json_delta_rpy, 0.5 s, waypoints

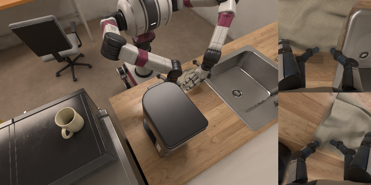R 544 -89 928, 1 -1 -100, -53 85 -1, 29, tips 0 -25 145, 23 103 129, 0 22 146, -23 102 129. L 570 129 928, 0 0 -100, 4 100 0, 30, tips 0 25 145, 23 -98 133, 0 -23 146, -23 -103 129. Camera 886 -437 1723, -47 20 -86, 46 88 -5

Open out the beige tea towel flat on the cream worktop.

{"right": {"position": {"x": -0.5, "y": 1.1, "z": -2.9}, "rotation": {"roll": 0.0, "pitch": 0.0, "yaw": 0.2}, "grip": 0.13, "thumb": {"thumb_x": 0.0, "thumb_y": 8.1, "thumb_z": -0.1}, "index": {"index_x": 0.0, "index_y": 0.2, "index_z": 0.3}, "middle": {"middle_x": 0.0, "middle_y": -6.1, "middle_z": 0.1}, "ring": {"ring_x": 0.0, "ring_y": 0.3, "ring_z": -0.4}}, "left": {"position": {"x": -0.6, "y": -2.5, "z": -4.1}, "rotation": {"roll": -0.2, "pitch": 0.3, "yaw": 0.0}, "grip": 0.14, "thumb": {"thumb_x": 0.0, "thumb_y": -7.1, "thumb_z": -0.3}, "index": {"index_x": 0.0, "index_y": -4.6, "index_z": -4.7}, "middle": {"middle_x": 0.0, "middle_y": 6.8, "middle_z": -0.2}, "ring": {"ring_x": 0.0, "ring_y": 0.7, "ring_z": 0.2}}}
